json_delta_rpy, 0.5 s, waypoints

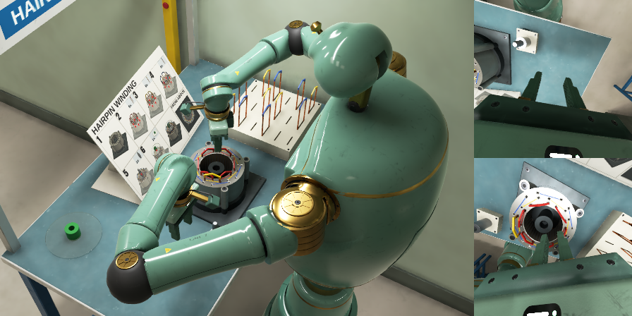R 412 -104 187, 0 0 -100, 61 -79 0, 18. L 329 207 221, -1 0 -100, 0 100 0, 44. Base. Camera -148 823 1334, 31 -59 -74, -87 -49 2

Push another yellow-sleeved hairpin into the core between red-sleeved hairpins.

{"right": {"position": {"x": 51.6, "y": -137.4, "z": -0.9}, "rotation": {"roll": -0.1, "pitch": 0.4, "yaw": 33.1}}, "left": {"position": {"x": -0.1, "y": 0.0, "z": 0.1}}, "base": {"forward": 0.0, "left": 0.1, "turn_left": 0.0}}
